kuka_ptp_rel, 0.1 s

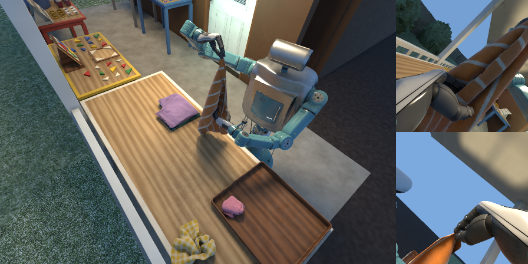R joints -57 132 114 63 160 -81 -43, 446 -200 1450, 1 75 -66, 1 66 75, 0, tips 12 38 125, 21 47 124, 2 48 125. L joints 56 -2 -37 71 108 -66 23, 445 -148 1111, -76 -64 0, -64 76 0, 34, tips 15 -23 125, 21 -71 126, 4 -71 126. Torso joints 301. Base. Camera 1215 311 1970, -49 -41 -77, -67 74 4

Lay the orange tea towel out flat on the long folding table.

L: GRIP(33.8)
